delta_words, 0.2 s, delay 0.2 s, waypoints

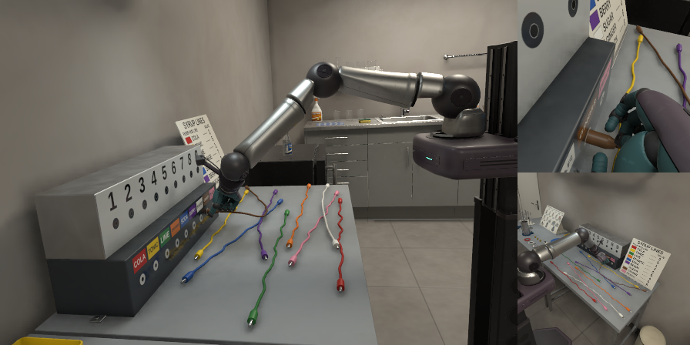R -167 371 1139, -48 87 10, 20 0 98, 15, tips 17 26 106, 17 68 107, 6 44 74, -10 41 66, -21 39 60. Base. Camera 416, -1 21 98, 100 7 0

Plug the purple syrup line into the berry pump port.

R right 50 up 50 near 10 tipaway 0 close 1t500500501i500501500m500500500r499500502l500500499 B500500500
